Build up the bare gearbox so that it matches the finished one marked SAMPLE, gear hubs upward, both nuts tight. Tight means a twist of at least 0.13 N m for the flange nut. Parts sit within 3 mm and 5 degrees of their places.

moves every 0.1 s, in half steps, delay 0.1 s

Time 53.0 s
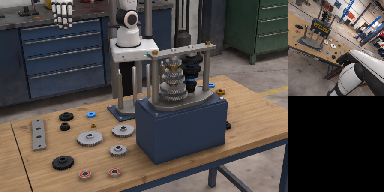C525 R391627763500600500517500401136t521485675i530648677m506649678r482650673l460647646e467554852

hold
B503498500
B509495500
B518489500
B527484500
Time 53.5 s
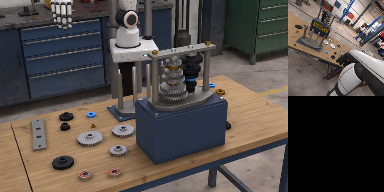C525 R390627761500600499517499401136t521485675i530648677m506649678r482650673l460647646e466554850

R498502496 B536479500
B542475500
B548471500
B553468500
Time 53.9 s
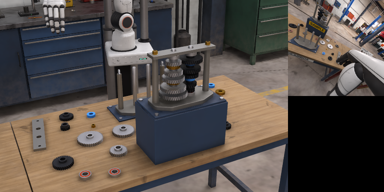C525 R383627743500600499517499401136t521485675i530648677m506649678r482650673l460647646e460554834

B556466501
B557466501
B556466500
B556467500
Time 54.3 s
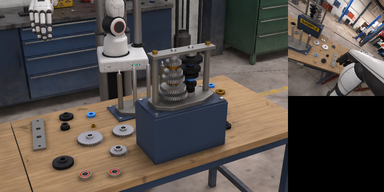C525 R372627716500600500517500401136t521485675i530648677m506649678r482650673l460647646e449554808

B553469500
B548471500
B542474500
B535479500
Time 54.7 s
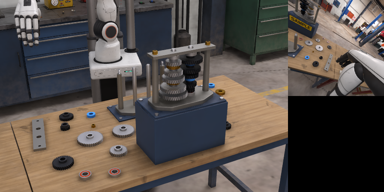C525 R363627691500600500517500401136t521485675i530648677m506649678r482650673l460647646e439554783

B527484500
B519489500
B510494500
hold
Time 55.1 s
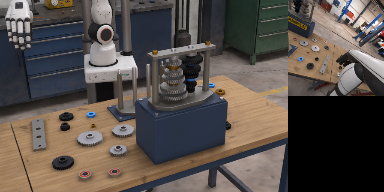C525 R358627679501600500517500401136t521485675i530648677m506649678r482650673l460647646e434554769

hold
hold
hold
hold
R500504500
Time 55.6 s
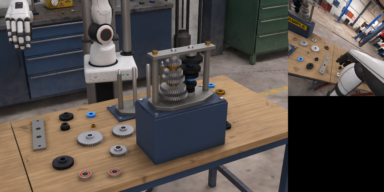C525 R358627680500600500517500401136t521485675i530648677m506649678r482650673l460647646e434554769

R501516501e500518500
R501534501e500536500
R501546501e500544500
R500552500e499542499
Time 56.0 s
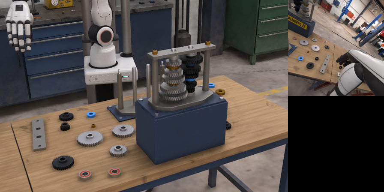C525 R358631680500600500517500401136t521485675i530648677m506649678r482650673l460647646e434558769

R501546499e499540499
R501538499e500540500
R501536501e501540501
R501538501e501540501
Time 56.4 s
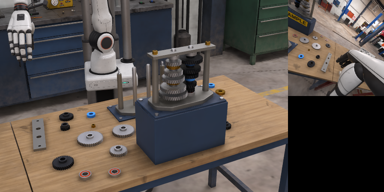C525 R358642680500600500517500401136t521485675i530648677m506649678r482650673l460647646e433567768

R501532501e500540500
R500518500e500532500
hold
hold
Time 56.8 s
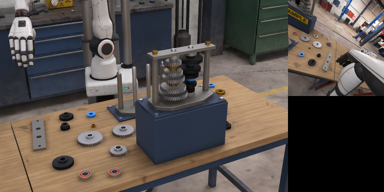C525 R358649680500600500517500401136t521485675i530648677m506649678r482650673l460647646e434575769

hold
hold
hold
hold
Ri501500500m501500500r500485502l500497502
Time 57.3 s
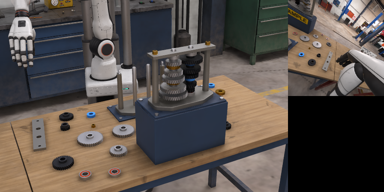C525 R358648680500600500517500401136t521485675i530648677m506649678r482650673l460647646e434576769

Ri503500500m502500500r501441491l502469509
Ri503500500m503500500r502417458l509424494
Rr503433425l510416454
Rr502472437l506449436
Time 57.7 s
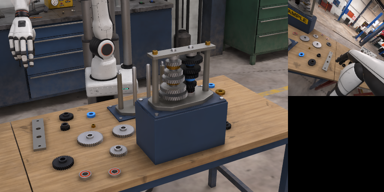C525 R358648680500600500517500401136t521485675i533648677m508649678r484570643l467584648e434576769

Rr501496469l501488453
Rr501500493l500501483
Ri501498501r500500497l501501493
R512498495t500506501i501491501m500494500r500500498l501501495
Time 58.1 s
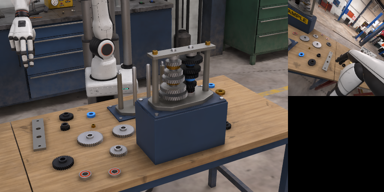C525 R358648680500600500517500401136t521484675i533648677m509649678r486557596l469554589e434576769

R527496484t500511502i500486501m500488500
R547494474500498500500t500512501i500489500m500488500
R562492466500496500500t500512500i500490500m500488500
R573490460500496500500t500510500i500489500m500488500
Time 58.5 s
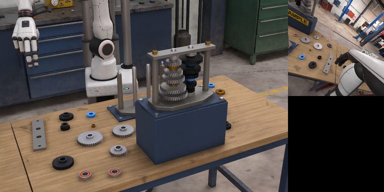C525 R365648676501600500518500402117t522497677i534633678m509636678r486557594l470555585e436576770

R578492457500496500500t500511500i500489500m500488500
R579490455497494500500t500511500i500490500m500488500
R584488454497494500500t500510500i500489500m500488500
R582488452499494499500t500510500i500489500m500488500
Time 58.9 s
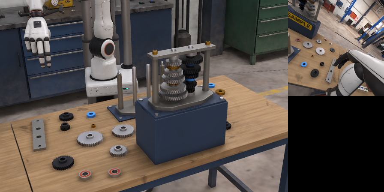C525 R382646666500600501522501402087t522511677i534619678m509620678r486557594l470555585e439576774

R579490453497492497500t500510500i500496500m500495500
R581490454497492497500t500509500i500496500m500495500
R581490457497494497500t500502499i500496499
R583490461499494499500t501512498i499489498m500490498r500501497l500501497
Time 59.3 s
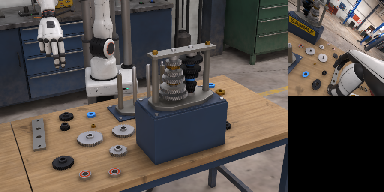C525 R400644655500600501527501404066t522523677i534610678m509611678r486557594l470555585e438576775

R584492468499492499500t500501500i500499500m500499500r500501500l501500500
R591492476496492499500t500510499i500497500m500496499r500500498l501500499
R593492486496492499500t499496501i501505501m500504501r500500502l500500502
R593494497497492497500l500500501
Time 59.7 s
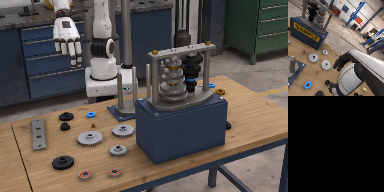C525 R419642649499600501532501405054t522530676i533605678m509606677r486557592l470556583e437576776

R591498509500492497500
R593498518499492499500i500501500
R594496524497492497500
R591498527500492497500
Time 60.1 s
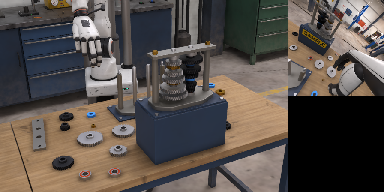C525 R440642651499600500537500407063t521525677i534609678m509609678r486557594l470556585e436576781

R590498528500492497500
R588498527500492497500
R587500529500492497500
R588500527500492497500
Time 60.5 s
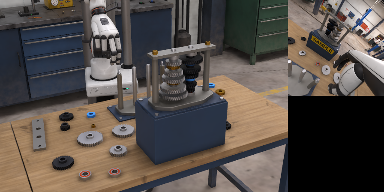C525 R460642656499600500543500410063t521525677i534609678m509609678r486557594l470556585e433577787

R588500527500492497500
R588500527500492497500
R590500528500494497500
R591498527501494499500
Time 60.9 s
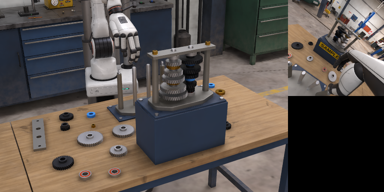C525 R480642662500600499548500412063t521525677i534609678m509609678r486557594l470556585e428578788

R589498526501494499500
R587498526500494497500
R581498526
R571498523500496497500
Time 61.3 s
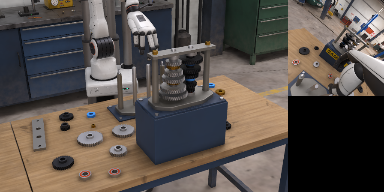C525 R500641668499600499551500414063t521525677i534609678m509609678r486557594l470556585e426577783

R561500519
R540500512
hold
R500498500
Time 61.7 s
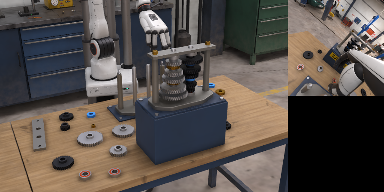C525 R511642671499600499552500415063t521525677i534609678m509609678r486557594l470556585e426576778

hold
hold
hold
hold
R496498502
